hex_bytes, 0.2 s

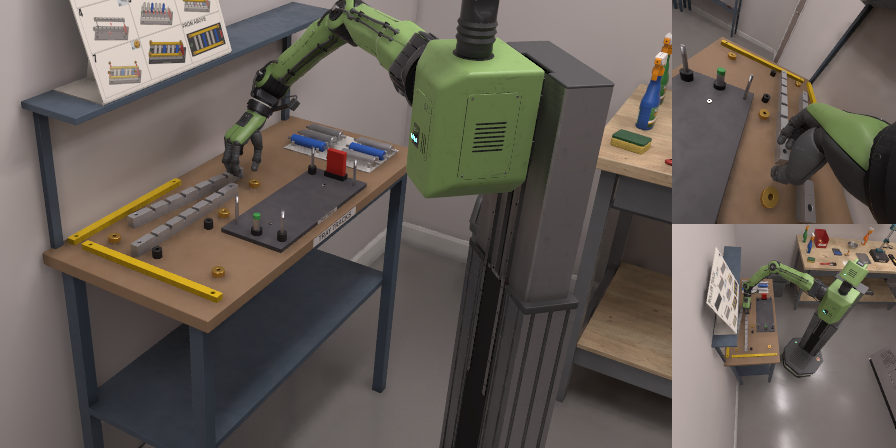R -175 898 1858, 5 100 -6, -75 0 -67, 35, tips 15 22 124, 24 71 126, 6 72 125, -10 40 66. Base. Camera 964, 2 49 87, 100 -5 0

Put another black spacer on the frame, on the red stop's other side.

8CDA0D7A47D183A7A8A2A800800800800800800800800800800800800800800800
